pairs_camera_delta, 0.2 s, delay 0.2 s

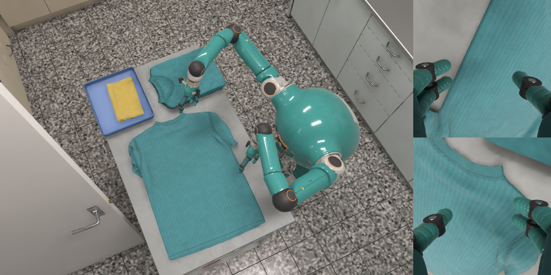R -94 -153 1901, -21 65 73, 61 -49 62, 73, tips 0 -45 146, 12 45 147, -12 44 147. L 185 125 1775, -21 65 73, -62 49 -61, 73, tips 0 46 146, 12 -45 146, -12 -45 147. Base. Camera 1794, -1 -40 -92

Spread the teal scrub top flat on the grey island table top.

R: position x=+79 y=+9 z=-8 rotation rx=+4.3 ry=+8.1 rz=+7.2 grip=+2 thumb thumb_x=+0 thumb_y=-1 thumb_z=+0 index index_x=+0 index_y=+0 index_z=+0 middle middle_x=+0 middle_y=+0 middle_z=+0 | L: position x=+31 y=+76 z=-37 rotation rx=+3.8 ry=+8.0 rz=+7.2 grip=+1 thumb thumb_x=+0 thumb_y=+0 thumb_z=+0 index index_x=+0 index_y=+1 index_z=+0 middle middle_x=+0 middle_y=+0 middle_z=+0 | base forward=+0 left=+0 turn_left=+0.0
